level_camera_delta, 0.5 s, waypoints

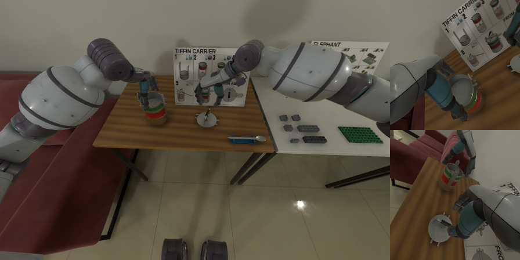R 65 425 473, 0 100 0, -93 0 37, 51, tips 21 23 153, 30 94 154, 6 94 154. L -209 406 492, -1 100 0, -12 0 -99, 119, tips 22 14 151, 30 -128 154, 5 -130 155. Base. Head 3 54. Camera 560, 0 81 59, 100 0 0

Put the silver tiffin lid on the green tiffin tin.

R500500500500500500501t500499500i500500500m500500500 L487462502502502498500t500500500i500498500m500500500 B500500500
